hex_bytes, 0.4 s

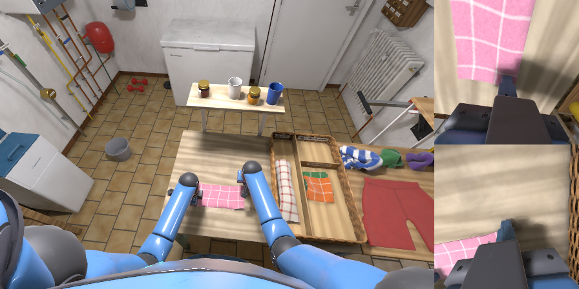R 144 892 407, 2 98 21, 99 0 -10, 0. L -110 904 312, 0 100 0, -10 0 -99, 0. Base. Head 6 54. Camera 918, 0 81 59, 100 0 0

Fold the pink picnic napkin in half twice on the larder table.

7E47BB8278068017E5F7B800800800800800800F79800800800800800
